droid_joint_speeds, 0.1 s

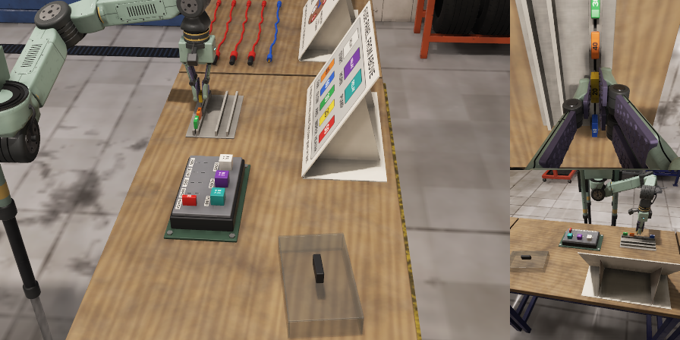R joints -86 108 76 97 70 101 81, 631 280 951, 0 0 -100, -99 11 0, 8. Torso joints 581. Base. Camera 771 -1219 1757, 0 82 -58, 100 -1 -2

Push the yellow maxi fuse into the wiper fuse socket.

[0.04, 0.11, -0.12, -0.08, -0.11, 0.12, 0.01, 1.00, 0.000, 0.000, 0.000, 0.00]
